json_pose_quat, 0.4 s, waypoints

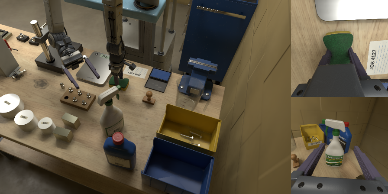R 820 134 229, 52 83 -21, 85 -53 0, 80. L 626 169 18, 0 0 -100, -100 -6 0, 43. Camera 1284 537 891, -57 -19 -80, -35 94 2
{"right": {"position": [0.820, 0.134, 0.229], "rotation": [0.304, -0.679, -0.379, -0.550], "gripper": 0.080}, "left": {"position": [0.626, 0.169, 0.018], "rotation": [0.001, 0.727, -0.687, 0.001], "gripper": 0.043}}

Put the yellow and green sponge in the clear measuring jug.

{"right": {"rotation": [0.305, -0.679, -0.379, -0.550]}, "left": {"position": [0.622, 0.231, 0.016], "rotation": [0.001, 0.727, -0.687, 0.000], "gripper": 0.042}}
